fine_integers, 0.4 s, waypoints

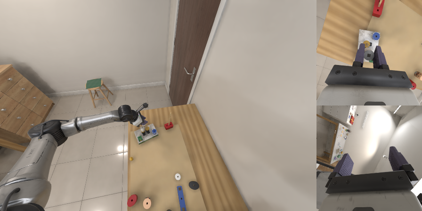R -157 -241 988, -85 49 -20, -41 -35 84, 94. L 525 282 201, 41 -34 -85, -63 -77 0, 25. Base. Head 25 51. Camera 229 32 833, 57 27 -78, 43 -90 0
-15693,-24104,98823,15747,-15589,-17472,9400,52479,28196,20082,26862,-9579,7692,2479,0,0,0,4410,8913

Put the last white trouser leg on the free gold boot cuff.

-15693,-24119,98831,15747,-15589,-17473,9400,53256,27585,20128,26983,-9358,7723,1978,-11,-8,0,4410,8913
